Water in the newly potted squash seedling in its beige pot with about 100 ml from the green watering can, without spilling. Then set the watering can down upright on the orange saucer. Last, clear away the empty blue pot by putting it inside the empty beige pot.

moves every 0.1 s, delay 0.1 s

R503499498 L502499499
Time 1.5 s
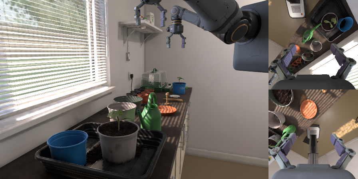C510 R565488563500600500590500543106e622459512 L513468452500600500410500457106e523442377

R503497498e500495500 L502496499e500496501
R503489498e500489500 L502489499e500489501
R504480498e500483500 L502480499e500480501
R504473498e500473500 L502473499e501472501
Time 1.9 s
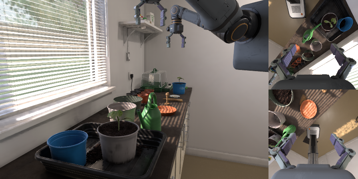C510 R565487563500600500590500543106e622458512 L513467452500600500410500457106e523441377

R504472498e500472500 L502472499e499472501
R504477498e500476500 L503476499e499477501
hold
hold
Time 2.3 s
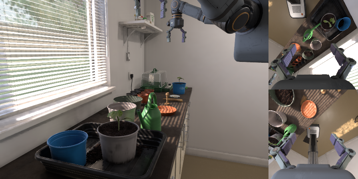C510 R565478563500600500590500543106e622450512 L513458452500600500410500457106e523433377

hold
L501499499
hold
hold
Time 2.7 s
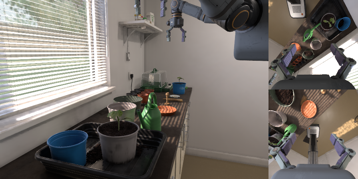C510 R565478563500600500590500543106e622448512 L513458452500600500410500457106e522432377

hold
L501500499
L498502501500500501500
L493507505500501503500
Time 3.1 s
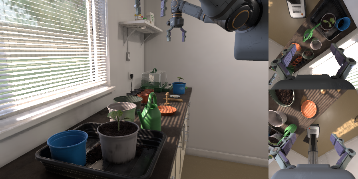C510 R565478563500600500590500543106e622448512 L513458452500600500410500457106e522432377

L486514510500501506500
L479521515501502509500
L472528519501503511500
L466535523501504513500
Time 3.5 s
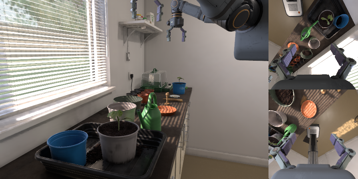C510 R565478563500600500590500543106e622448512 L508463455494600500409495458106e521433379

L461541527502505516500
L458546530502506518500
L456549533503508521500
L456552534503510522500
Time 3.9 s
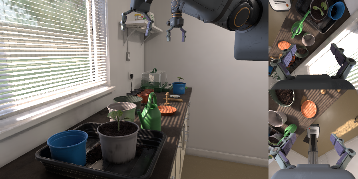C510 R565478563500600500590500543106e622448512 L495476464479598502409481463106e515441384

L458554535504512524500
L462554535505513525500e485551515
L466554535505515525500e489555513
L472552533505515526500e495556509
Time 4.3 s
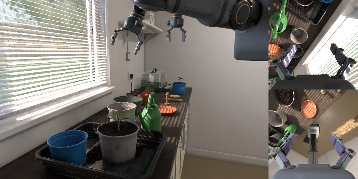C510 R565478563500600500590500543106e622448512 L479496477453588510413457475106e509457390

R504499497 L478549531505516526500e500556505
L485544527505516526500e505556501
L492539523505516525500e509555497
L498534519504516525500
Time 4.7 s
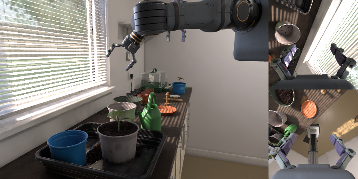C510 R564478563500600500590500543106e622447511 L473510485436574522423438485106e508470391

L504530514504515524500
L508525510503514523500
L511520506502513521500
L513515503502512519500
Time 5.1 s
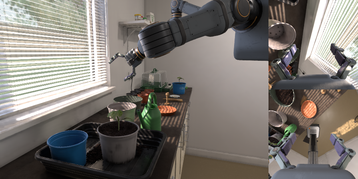C510 R565478563500600500590500543106e622448512 L473520490424555535439421494106e513486389

L514511501501510517500
L514508499501508515500
L513506498500506512500
L511504497500505510500
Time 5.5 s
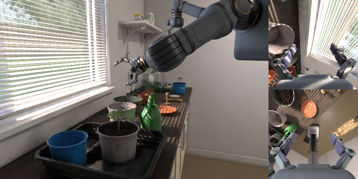C510 R565478563500600500590500543106e622448512 L477524491420540544455411499106e519496385

L508502498500504507500
L506501498
L503499498500501502500
hold
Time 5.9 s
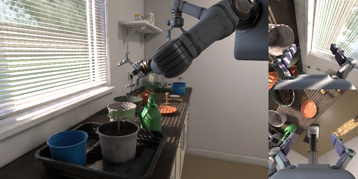C510 R565478563500600500590500543106e622448512 L479525491419534548462408501106e523500382

L501498499500500501500
hold
L502498499
L502498498500500500460
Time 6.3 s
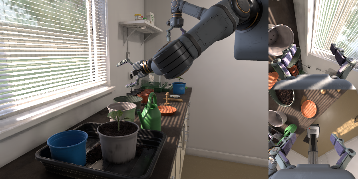C510 R565478563500600500590500543106e622448512 L479525491419534548462407501106e524500382

L503499498500500501460
L505498497499501502460
L508499496498501504460
L511498495497502506463
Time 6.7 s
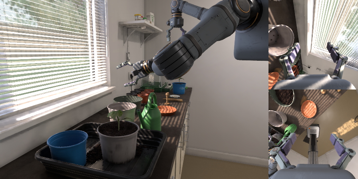C510 R565478563500600500590500543106e622448512 L480525491419533548463407502082e524501382

L515498494497502508500
L518498492496502510500
L521498491496502512500
L522498491495503513500
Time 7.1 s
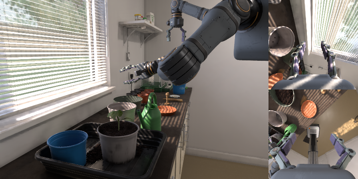C510 R565478563500600500590500543106e622448512 L484525489417528548471404506052e528505380

L523498491495503513500
L524498491495503513500
L525499491495503512500
L527499491496504512500
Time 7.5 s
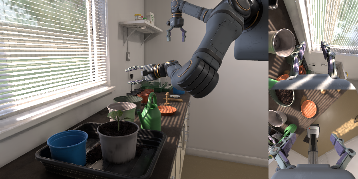C510 R565478563500600500590500543106e622448512 L491525486415519550485402512052e540513377

L528500491496504512500
L531500490496504511500
L533501490496505510500
L536502490497505509500
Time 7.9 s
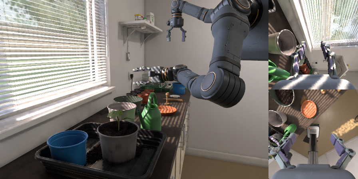C510 R565478563500600500590500543106e622448512 L500525484416511552498402518052e556520373

L539505490498506506500
L541507490499506504500
L542512491500507502500
L540516492500507501500
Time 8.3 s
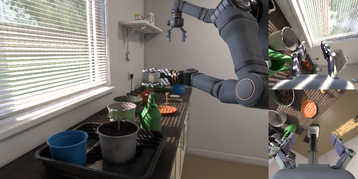C510 R565478563500600500590500543106e622448512 L511527481418507557506402520052e579522370

L538521494501507500500
L536526496500507500500
L533531498500507499500
L529534499500507499500
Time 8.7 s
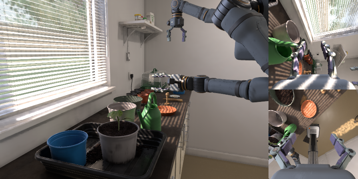C510 R565478563500600500590500543106e622448512 L523533479422506562508402520052e604518372

L523534500500506499500
L518531500501505500500
L512526500501504500500
L508519500
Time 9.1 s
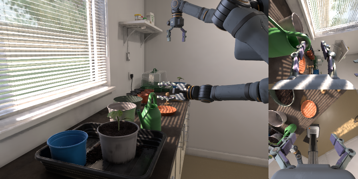C510 R565478563500600500590500543106e622448512 L530544479425506566509402519052e612515374

L505512500
hold
hold
hold
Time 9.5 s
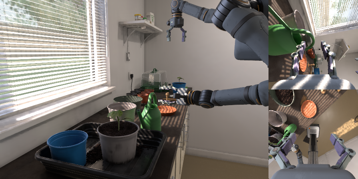C510 R565478563500600500590500543106e622448512 L531548479427506568509402519052e611515375

hold
L501499499
L501499500500500500492
L500499502499500500500
L499500505
L498500508498500500500
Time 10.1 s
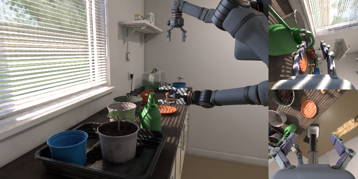C510 R565478563500600500590500543106e622448512 L531548479427506568509402519045e611516375

L496500512
L494500515498501500500
L493501517498501500500
L491502519498500500500
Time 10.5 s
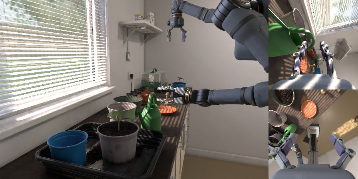C510 R565478563500600500590500543106e622448512 L529548483427508568509403521044e610518377

L491502519498500500500
L490502520
L490501519499499500500
L490502517500498500500
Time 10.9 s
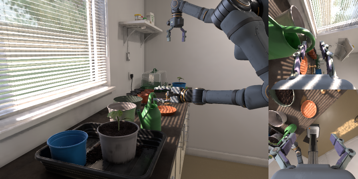C510 R565478563500600500590500543106e622448512 L525549490427509568509403523044e606523381

L490501515500497500500
L492501513500496500500
L493500511
L495500508
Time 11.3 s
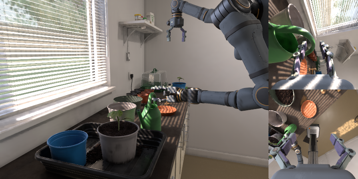C510 R565478563500600500590500543106e622448512 L522550495425509565509403523044e603527387

L497499505500498500500
hold
hold
hold
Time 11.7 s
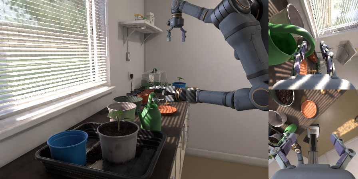C510 R565478563500600500590500543106e622448512 L520550497423509564508403523044e602529390

hold
hold
L502499499
L502498498
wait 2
L502499499
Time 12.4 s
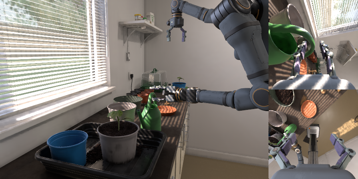C510 R565478563500600500590500543106e622448512 L521550497423509564508403523044e603528390

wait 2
L501499499500500500460
L501499499500500500460
L501499499500500500460
hold
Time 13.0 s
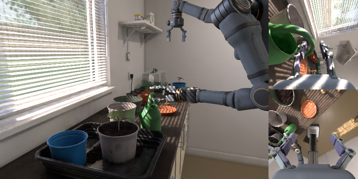C510 R565478563500600500590500543106e622448512 L521550497423509564508403523042e603528390

L502499500500500500461
hold
hold
L501498499
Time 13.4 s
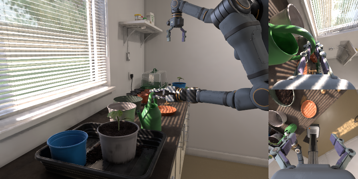C510 R565478563500600500590500543106e622448512 L521550497423509564508403524014e603528390

hold
hold
hold
L501497500
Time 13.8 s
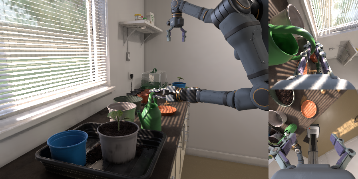C510 R565478563500600500590500543106e622448512 L521550496423509564508403524014e603528390

L501494500
L501491500
L501487499502500500500
L501485498
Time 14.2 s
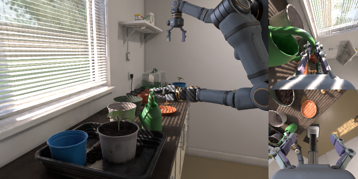C510 R565478563500600500590500543106e622448512 L521549497423510564508403524013e603528390

L500482498502501500500
L500482496502501500500
L501481495502502500500
L501482494502502501500
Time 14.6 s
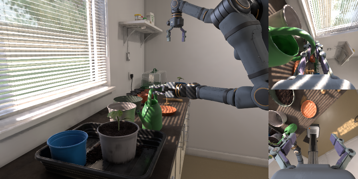C510 R565478563500600500590500543106e622448512 L520544496424509564507402521013e603528389

L501483494502502501500
L500485494502502500500
L500487494502502500500
L500489494
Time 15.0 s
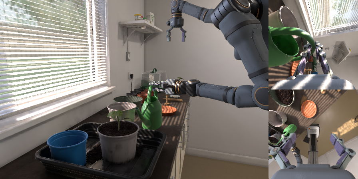C510 R565478563500600500590500543106e622448512 L520539494426507566507402519013e601527385

L501491495
L501494497501500501500
hold
hold
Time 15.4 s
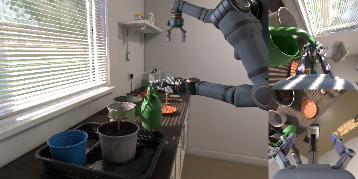C510 R565478563500600500590500543106e622448512 L520537493426507567507402517013e599526382

L502498499500500500500
hold
hold
hold
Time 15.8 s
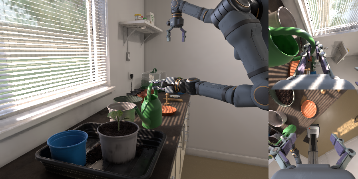C510 R565478563500600500590500543106e622448512 L520537493426507567507402517013e599526382

hold
L502498499
L502496499
L501494498501501500500
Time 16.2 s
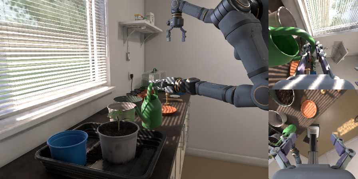C510 R565478563500600500590500543106e622448512 L520537493426507567507402517013e599526382

L501492497502501500500
L501490496503501500500
L500488496503501500500
L500487496504501499500
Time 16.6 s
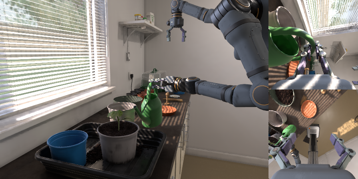C510 R565478563500600500590500543106e622448512 L519535493427506568506401514013e597526381

L499486496504502499500
L499487496504501499500
L498487495504501500500
L498488495504501500500
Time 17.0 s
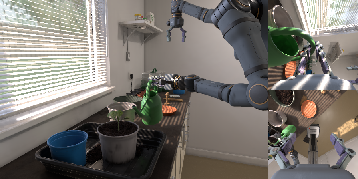C510 R565478563500600500590500543106e622448512 L518531492428504570504401510013e592525377

L498487496504501500500
L498487496504501499500
L498487496504501499500
L497487496504501499500
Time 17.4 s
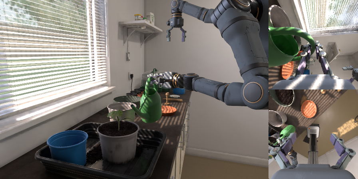C510 R565478563500600500590500543106e622448512 L517528490429502571503400506013e586524374

L497487496504500499500
L496487496504500499500
L496488497505500499500
L496488497505500499500
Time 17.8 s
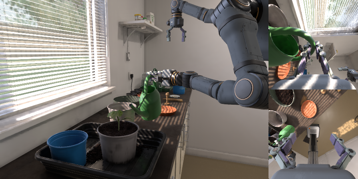C510 R565478563500600500590500543106e622448512 L516525489430500571501400501013e579522370

L496488496505500499500
L495488496504500499500
L495489495504500498500
L494489495504500499500
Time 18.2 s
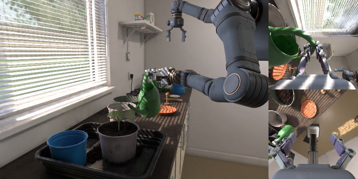C510 R565478563500600500590500543106e622448512 L514521489430497572500400496013e570519368

L494489495504500498500
L494489495504500499500
L495489495504500499500
L494490495505500499500
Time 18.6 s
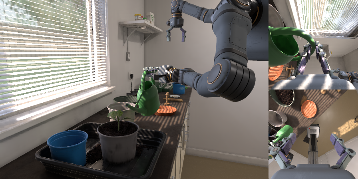C510 R565478563500600500590500543106e622448512 L511519487431496572497400492013e557513366

L494490495505500499500
L495490496504500498500
L496491496503500499500
L497492497502500499500
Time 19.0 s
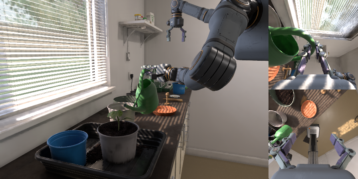C510 R565478563500600500590500543106e622448512 L509516486431494572495401488013e545506365

hold
hold
L501497498501499500500
hold
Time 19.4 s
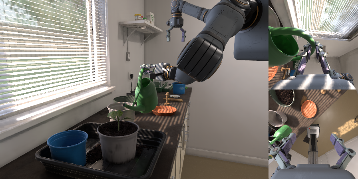C510 R565478563500600500590500543106e622448512 L508515486431494572495401487013e537500366

hold
L502498499501500500500
hold
hold
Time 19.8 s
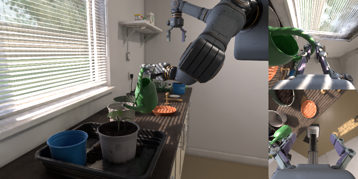C510 R565478563500600500590500543106e622448512 L508515486430494572495401486013e538501366

hold
L502497499501501500500
hold
L501497498502500499500
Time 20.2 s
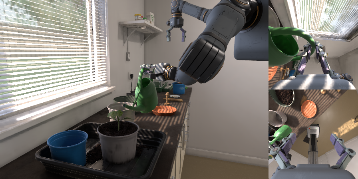C510 R565478563500600500590500543106e622448512 L508515486431493572494401485013e538501366

L500498497
L500497496503500499500
L500497496503500499500
L500497496504500499500
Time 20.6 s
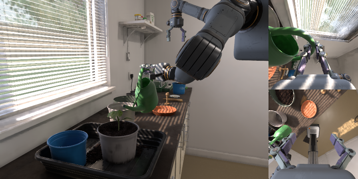C510 R565478563500600500590500543106e622448512 L508515485431493572493402483013e536499366

L499497496
L500497495503500499500
L500497496503500498500
L500497496504500498500
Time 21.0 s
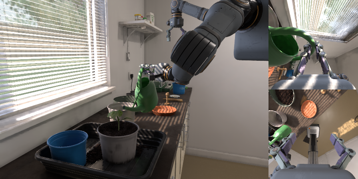C510 R565478563500600500590500543106e622448512 L507515484431492572492402481013e533496367

L500497496504500498500
L500497496503500499500
L501497496503500499500
hold
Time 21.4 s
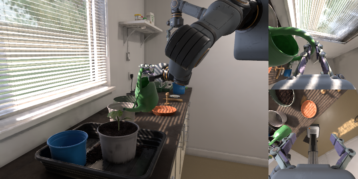C510 R565478563500600500590500543106e622448512 L506515483431491572490403477013e529492368

L501497497
hold
L502498499501500499500
hold
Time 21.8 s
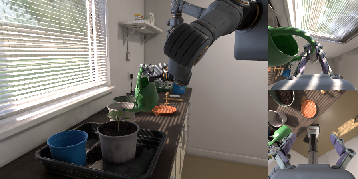C510 R565478563500600500590500543106e622448512 L506515483430490571490403476013e529491368

hold
L502497499
hold
hold
